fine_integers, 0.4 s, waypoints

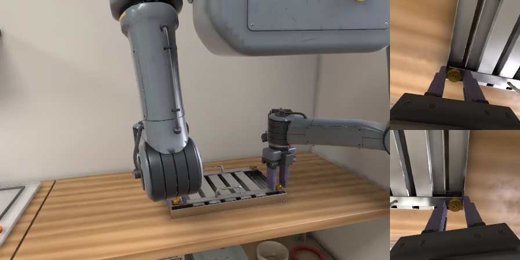R 294 -148 52, 0 0 -100, 25 -97 0, 37. L 280 180 50, 0 0 -100, 6 -100 0, 37. Base. Camera -473 260 458, 95 -18 -26, -19 -98 -3
29410,-14806,5158,31159,3985,-4,3677,28032,17999,5002,-31388,-1011,39,3723,0,0,0

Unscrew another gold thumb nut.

29395,-14759,5153,31275,2889,5,1477,28029,18067,4985,-31398,110,69,1523,5,16,0
